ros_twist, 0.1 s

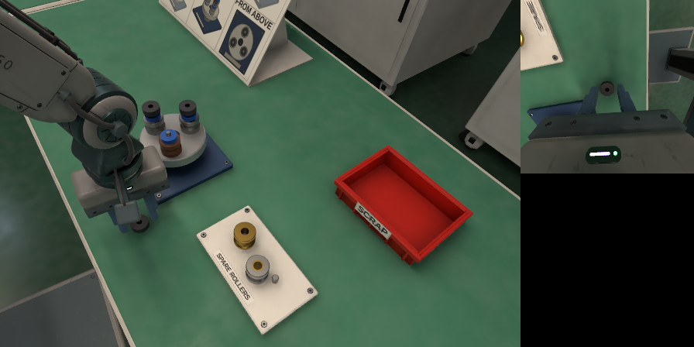R 397 -77 29, 0 0 -100, -100 0 0, 37. Base. Camera 398 -412 528, 33 51 -79, 87 -48 5

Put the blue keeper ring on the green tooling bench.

twist: {linear: {x: 0.025, y: 0.017, z: 0.166}, angular: {x: 0.00, y: 0.00, z: 0.00}}
gripper: {position: 0.037}
cmd_vel: {linear: {x: 0.000, y: 0.000}, angular: {z: 0.00}}
